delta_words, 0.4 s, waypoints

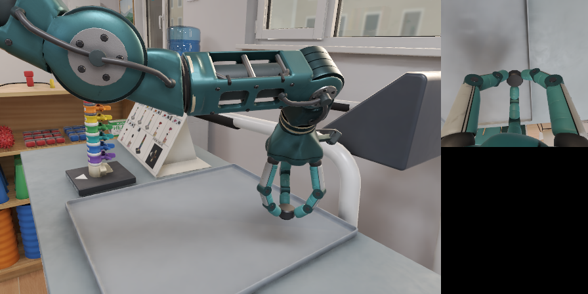R 130 265 485, 0 100 0, -6 0 -100, 28, tips 0 -21 152, 19 11 152, -19 11 152. Base. Camera 1231, 1 31 95, 100 -4 0

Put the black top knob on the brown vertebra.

R left 2 up 79 away 1 close 15t500503499i496497498m504498499 B500500500
